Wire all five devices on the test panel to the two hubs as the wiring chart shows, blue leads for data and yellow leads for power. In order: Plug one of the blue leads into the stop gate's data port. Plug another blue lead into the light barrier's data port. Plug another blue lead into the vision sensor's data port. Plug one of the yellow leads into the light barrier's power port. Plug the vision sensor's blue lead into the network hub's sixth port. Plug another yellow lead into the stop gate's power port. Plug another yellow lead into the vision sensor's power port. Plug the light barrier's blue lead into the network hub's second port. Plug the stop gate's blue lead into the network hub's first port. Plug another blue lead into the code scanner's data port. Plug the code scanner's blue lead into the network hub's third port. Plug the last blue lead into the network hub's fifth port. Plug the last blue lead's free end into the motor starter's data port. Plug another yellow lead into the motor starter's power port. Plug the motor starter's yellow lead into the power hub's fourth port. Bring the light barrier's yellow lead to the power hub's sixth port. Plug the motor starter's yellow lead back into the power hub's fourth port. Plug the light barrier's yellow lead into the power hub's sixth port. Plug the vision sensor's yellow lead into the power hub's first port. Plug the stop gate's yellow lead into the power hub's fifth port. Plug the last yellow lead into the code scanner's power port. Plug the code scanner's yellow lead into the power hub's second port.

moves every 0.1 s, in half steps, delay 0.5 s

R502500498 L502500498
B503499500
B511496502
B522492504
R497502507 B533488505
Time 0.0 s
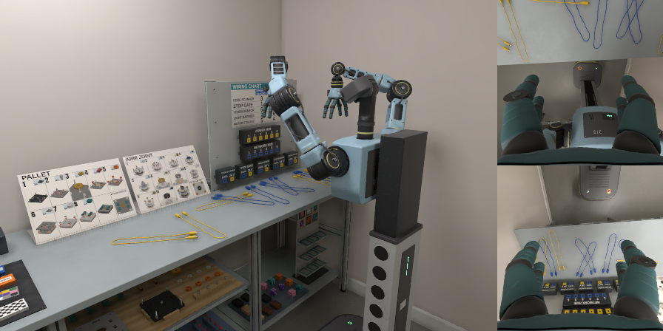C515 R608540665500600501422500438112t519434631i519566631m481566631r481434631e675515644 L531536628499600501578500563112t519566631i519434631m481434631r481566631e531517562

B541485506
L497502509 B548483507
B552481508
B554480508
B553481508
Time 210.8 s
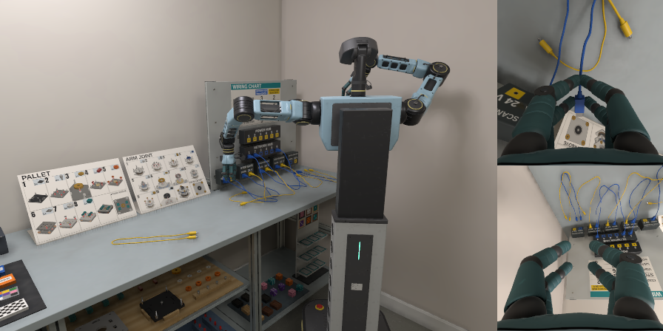C515 R635521701469581550415500447025t519480631i519520631m481520631r481480631e720496649 L473622679504600500473501404000t519504631i519495632m481487631r481512631e493528616

L624434582500526500500
L624446590502528500500
L625462596502528500500
L620480605502530500500
L613500610502530500500
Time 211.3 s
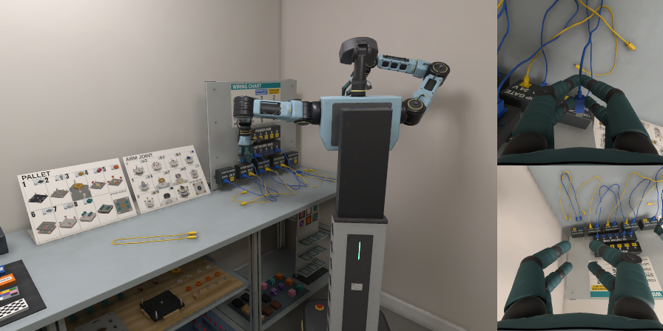C515 R635521701469581550415500447025t519480631i519520631m481520631r481480631e720495649 L496601693502600499456500410000t519504631i519495632m481487631r481512631e493526618

L594522607502528500500
L573540600502524502500
L545554582502518502500e540532587
L523562567504514501500
L504558550
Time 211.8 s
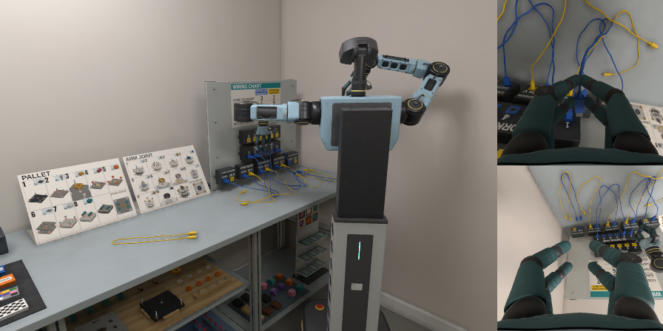C515 R635521701469581550415500447025t519480631i519520631m481520631r481480631e720495649 L521593714501600499438500421000t519504631i519495632m481487631r481512631e492533639

L491552536
L491534520502502500500
hold
L498504500
hold
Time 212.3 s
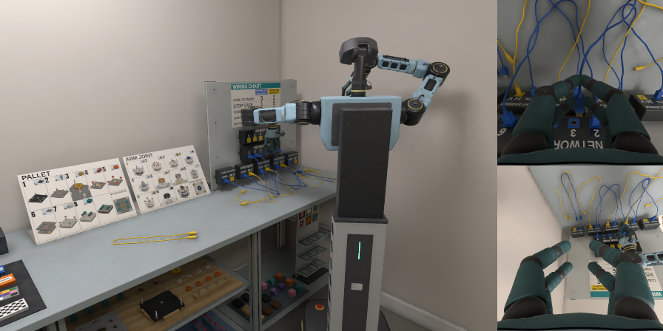C515 R635521701469581550415500447025t519480631i519520631m481520631r481480631e720495649 L533602733501600499428500431000t519504631i519495632m481487631r481512631e500541662

hold
hold
hold
hold
hold
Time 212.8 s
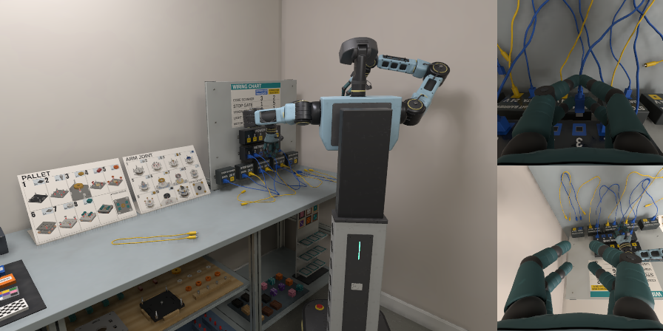C515 R635521701469581550415500447025t519480631i519520631m481520631r481480631e720495649 L532608737501600500427501432000t519504631i519495632m481487631r481512631e503544665

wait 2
L493496509498500498500
L483494521493500495500
L476494530491500495500
L476494530493500495500
L480496525
L484496517
L491496509
hold
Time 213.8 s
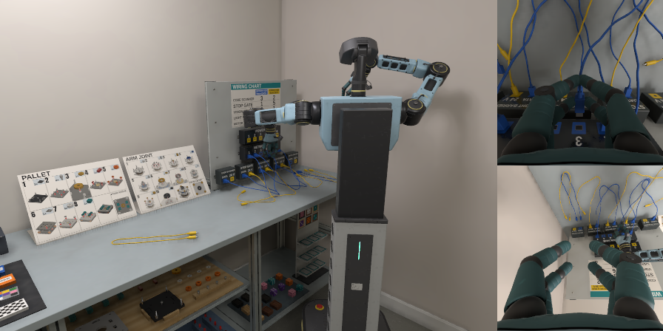C515 R635521701469581550415500447025t519480631i519520631m481520631r481480631e720495649 L531608738502600499427500432000t519504631i519495632m481487631r481512631e503544666

hold
L502498498
hold
hold
hold
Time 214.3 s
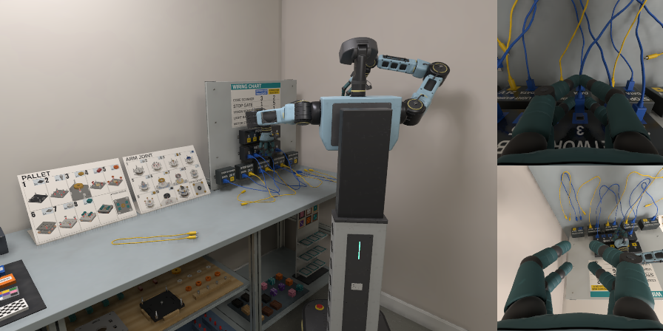C515 R635521701469581550415500447025t519480631i519520631m481520631r481480631e720495649 L526607743504600495427500432000t519504631i519495632m481487631r481512631e507545670

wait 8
L501498496
L499498496
L498498498
L498498502
L497498505
L495500505503500504500
L495500505505500505500
L493500507507500505500
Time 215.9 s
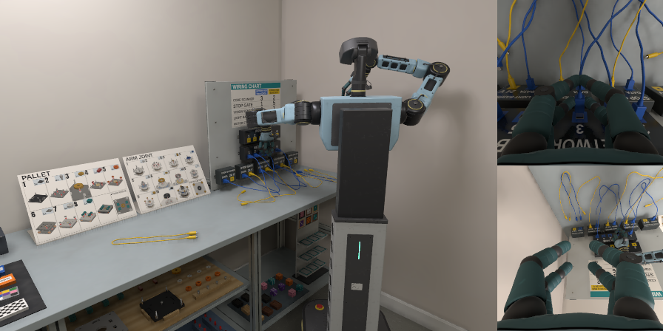C515 R635521701469581550415500447025t519480631i519520631m481520631r481480631e720495649 L526607743504600495427500432000t519504631i519495632m481487631r481512631e507545670

L491500509507500505500
L489500510
L489500510
L488500512502500502500
L486500514
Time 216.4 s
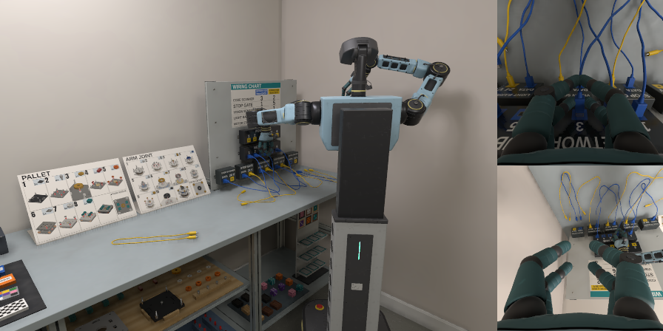C515 R635521701469581550415500447025t519480631i519520631m481520631r481480631e720495649 L525607744502600497427499432000t519504631i519495632m481487631r481512631e507545671

L486500514
L489498510
hold
hold
hold
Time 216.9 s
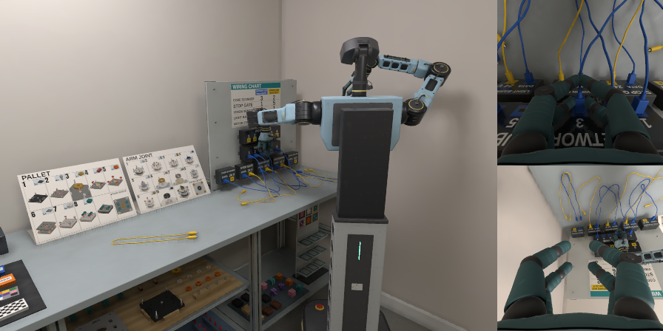C515 R635521701469581550415500447025t519480631i519520631m481520631r481480631e720495649 L524607746501600499427500432000t519504631i519495632m481487631r481512631e507545671

L496502503500500500500
hold
hold
hold
L498500500500500500500
hold
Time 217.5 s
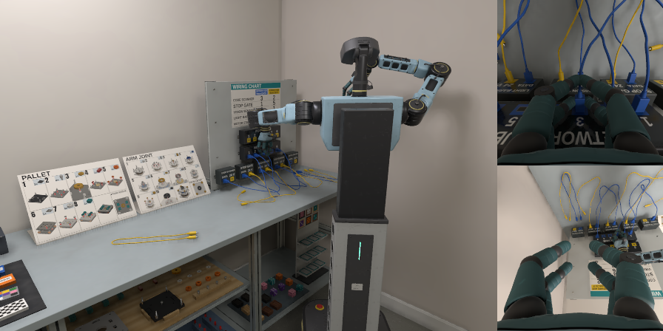C515 R635521701469581550415500447025t519480631i519520631m481520631r481480631e720496649 L523607746501600499427500432000t519504631i519495632m481487631r481512631e508545672

hold
hold
L500500498
hold
hold
hold
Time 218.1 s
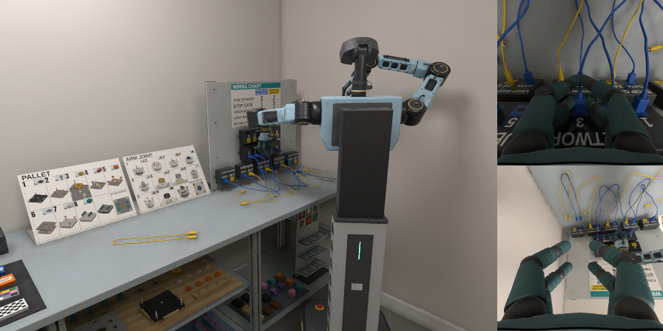C515 R635521701469581550415500447025t519480631i519520631m481520631r481480631e720495649 L524607746501600498427499432000t519504631i519495632m481487630r481512631e508545672

R499484496 L495498505
R501472496 L491498509502500502500t499479486i500534475m500532480r500467479
R500474498 L491498509504500501500t499497495i500511491m500514493r500486492
L491494507t499513499i500490498m500497499r500504499
R496496503 L496482503t500515500i500484499m500493500r500508500
L503464493t500513502m500492501r500508501
